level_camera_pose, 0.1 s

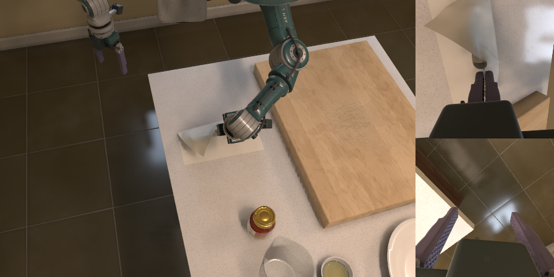R -275 876 791, 0 100 0, -86 0 52, 80. L 74 926 587, -12 87 49, -20 -50 84, 2. Camera 1029, 2 86 52, 100 -2 0
R431719448500600500414500552080 L518731397488587549480450584002

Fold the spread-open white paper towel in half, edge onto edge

L518732401488586549480450584000
